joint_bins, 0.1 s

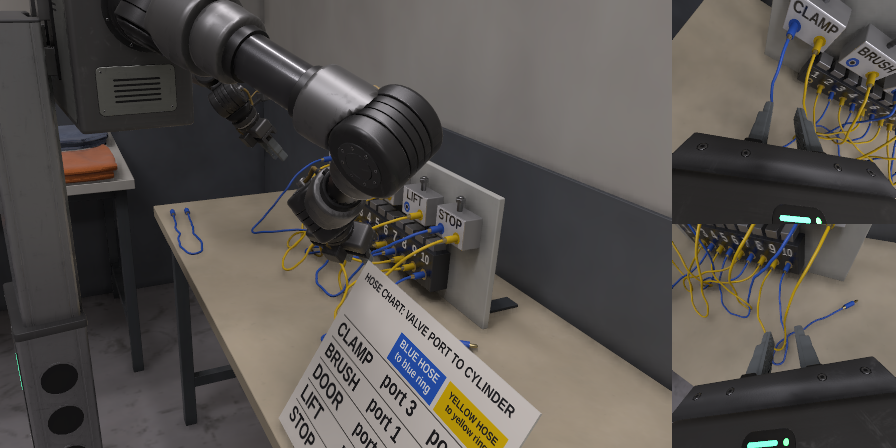R joints 55 64 -121 128 24 -41 60, 400 -265 194, 61 35 -71, 50 -87 0, 30. L joints 51 60 -81 119 -32 -54 122, 519 322 226, 65 -3 -76, 10 -99 13, 30. Torso joints 945. Base. Camera -190 -1161 687, 48 80 -37, 86 -51 3

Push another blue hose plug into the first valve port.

128 128 128 128 128 128 128 69 113 124 142 123 138 121 123 70 128 128 128 128
